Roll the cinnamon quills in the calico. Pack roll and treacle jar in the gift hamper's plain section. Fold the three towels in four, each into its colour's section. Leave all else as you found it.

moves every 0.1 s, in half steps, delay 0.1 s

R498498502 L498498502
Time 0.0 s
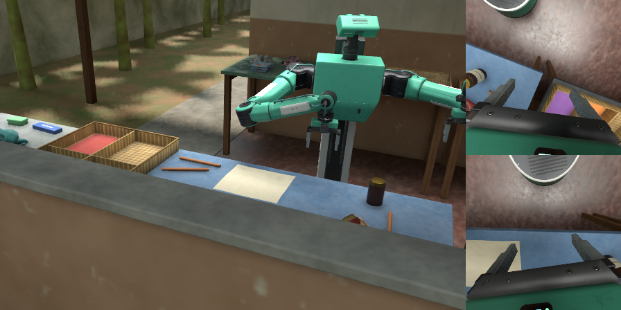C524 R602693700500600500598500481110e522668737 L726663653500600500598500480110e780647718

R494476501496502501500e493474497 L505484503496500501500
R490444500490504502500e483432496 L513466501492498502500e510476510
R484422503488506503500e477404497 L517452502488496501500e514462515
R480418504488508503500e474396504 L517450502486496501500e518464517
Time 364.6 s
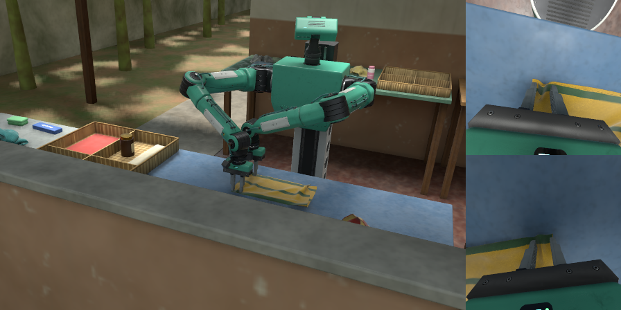C524 R510724656499600500408499540026e461632726 L526724694503600499592497460027e600632655

R508506500
R508506498500500500494 L510506498500500498495
hold
R506506499500500498496 L508506498500500500496
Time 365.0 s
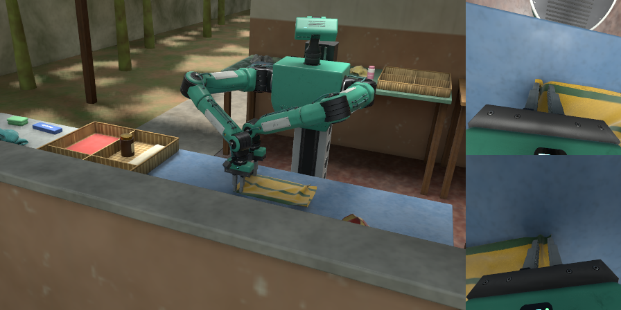C524 R511724656499600501408499540017e461632725 L527724694503600499592497460017e600632654

R508506498 L510506498
R508506498500500500495 L510506498500500500496
R508506500
R506506501500500500497 L508506500500500498497
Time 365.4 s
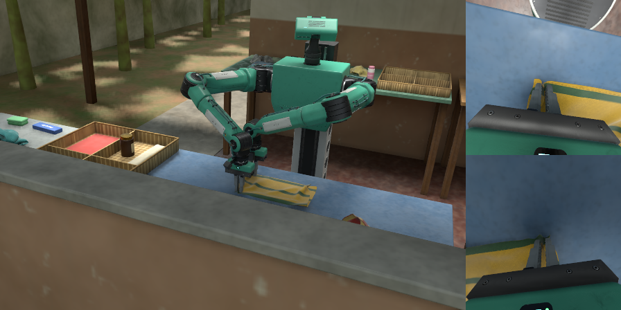C524 R512724656499600501408499540009e462633724 L528724693503600499592497460009e601631654

R506506499 L510506500
R506506499500500500497 L510506500500500500497
R508506498
L508506498
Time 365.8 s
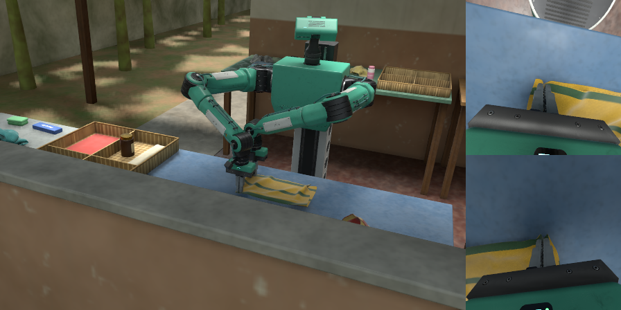C524 R513724655499600501408499539002e462633724 L529724693503600498592497460002e602631653

R504506501
L506506501
R502506502500500500504 L506506501502500498504
hold
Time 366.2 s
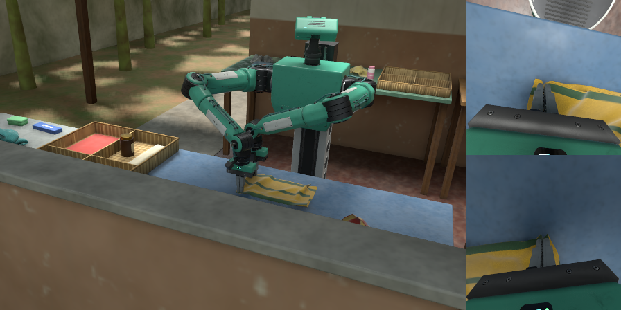C524 R513724655499600501408499539002e462633724 L529724693503600499592497460003e602631653

hold
L506506501500500500500
hold
hold
hold
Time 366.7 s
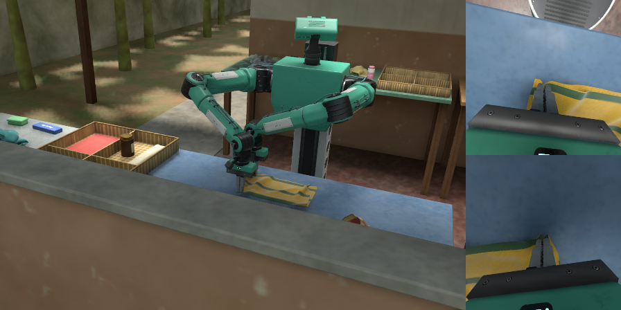C524 R513724655499600501408499539002e462633724 L529724693503600499592497460003e602631653

R504494501 L506494501
R504482501 L508482500500500500500
R504474499498502498500 L508474500500500502500
R504468501 L506470501
